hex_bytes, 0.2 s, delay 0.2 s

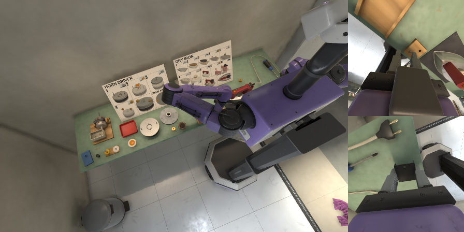R 676 1058 713, 0 100 0, 20 0 -98, 47. L 217 1037 525, 0 100 0, 60 0 80, 29. Base. Camera 1108, -8 90 43, 100 9 0

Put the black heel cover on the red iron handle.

8008047E38008008009AC800800800800800800B1E800800800
